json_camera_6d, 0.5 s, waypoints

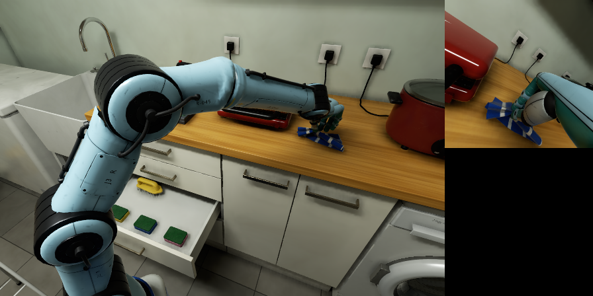R 339 -78 826, 21 59 78, 60 -71 37, 0, tips 18 46 149, 25 60 149, 5 57 149, -15 58 145, -32 60 130. Camera 1000, -2 -78 -62
{"arm": {"position": [0.339, -0.078, 0.826], "rotation": [-0.773, -0.386, 0.503, 0.597, -0.711, 0.372], "gripper": 0.000, "thumb": [0.018, 0.046, 0.149], "index": [0.025, 0.060, 0.149], "middle": [0.005, 0.057, 0.149], "ring": [-0.015, 0.058, 0.145], "little": [-0.032, 0.060, 0.130]}}

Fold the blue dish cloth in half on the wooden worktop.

{"arm": {"position": [0.297, -0.040, 0.789], "rotation": [-0.769, -0.385, 0.511, 0.562, -0.789, 0.250], "gripper": 0.000, "thumb": [0.020, 0.067, 0.142], "index": [0.024, 0.049, 0.146], "middle": [0.006, 0.052, 0.146], "ring": [-0.015, 0.058, 0.145], "little": [-0.032, 0.060, 0.130]}}
